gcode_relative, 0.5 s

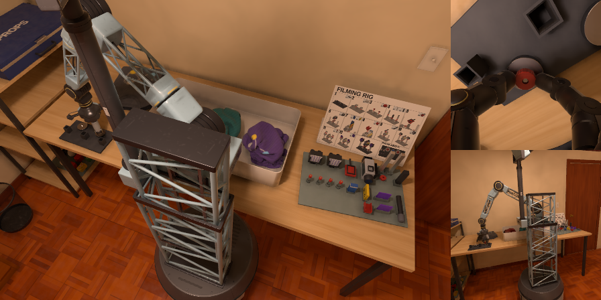R 198 658 47, 0 0 -100, 65 76 0, 23, tips 0 -25 176, 30 116 164, 0 21 178, -30 116 164. Base. Camera -507 -310 1181, 57 22 -79, 36 -93 0

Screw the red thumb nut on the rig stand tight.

G91 G1 X0.2 Y0.3 Z-0.6 A0.3 B0.0 C-43.8 S7.8
M100 (index) 0.0 -11.9 7.6
M100 (ring) 0.0 -12.3 8.0
